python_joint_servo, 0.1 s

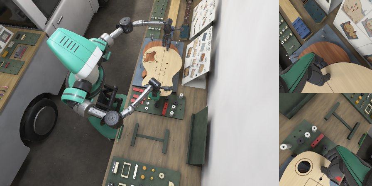R joints 103 20 -86 78 95 -94 149, 544 14 133, 0 64 -77, 0 -77 -64, 11, tips 15 33 124, 21 62 125, 4 57 125, -13 63 121, -27 67 109. L joints 101 64 -84 67 93 -98 94, 547 427 128, 0 -68 -74, 0 -74 68, 9, tips 15 -32 124, 21 -58 125, 5 -54 125, -13 -58 121, -27 -67 109. Torso joints 232. Base. Camera 625 -535 1303, -17 40 -90, 97 22 -8
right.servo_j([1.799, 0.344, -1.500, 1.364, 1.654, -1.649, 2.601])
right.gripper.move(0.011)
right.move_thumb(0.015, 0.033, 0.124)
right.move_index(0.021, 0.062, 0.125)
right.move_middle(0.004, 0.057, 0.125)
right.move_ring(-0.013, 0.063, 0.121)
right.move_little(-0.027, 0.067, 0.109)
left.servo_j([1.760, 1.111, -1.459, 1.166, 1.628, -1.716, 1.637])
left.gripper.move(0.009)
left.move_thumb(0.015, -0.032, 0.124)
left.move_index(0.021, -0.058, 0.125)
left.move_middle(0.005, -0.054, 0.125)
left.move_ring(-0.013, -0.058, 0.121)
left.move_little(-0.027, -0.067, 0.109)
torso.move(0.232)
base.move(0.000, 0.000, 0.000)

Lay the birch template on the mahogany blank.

right.servo_j([1.803, 0.342, -1.503, 1.363, 1.652, -1.657, 2.603])
right.gripper.move(0.000)
right.move_thumb(0.017, 0.048, 0.119)
right.move_index(0.021, 0.053, 0.122)
right.move_middle(0.004, 0.052, 0.122)
right.move_ring(-0.012, 0.061, 0.121)
right.move_little(-0.026, 0.066, 0.109)
left.servo_j([1.764, 1.110, -1.462, 1.175, 1.615, -1.719, 1.644])
left.gripper.move(0.000)
left.move_thumb(0.017, -0.050, 0.119)
left.move_index(0.021, -0.047, 0.121)
left.move_middle(0.005, -0.048, 0.122)
left.move_ring(-0.012, -0.054, 0.120)
left.move_little(-0.026, -0.066, 0.109)
base.move(-0.011, 0.042, 0.002)
